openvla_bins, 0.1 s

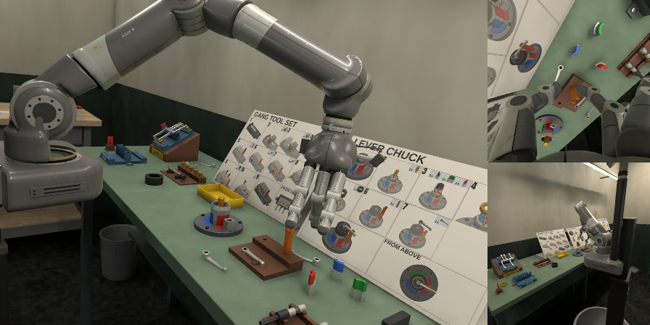R 157 110 774, -16 97 16, -38 9 -92, 27, tips 0 -26 176, 30 125 157, 0 24 178, -30 115 165. Base. Camera 390, 12 -96 -24

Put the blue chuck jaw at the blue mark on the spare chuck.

137 137 122 124 154 135 45 128 128 128 128 128 128 128 128 128 128 128 128 128 128 128
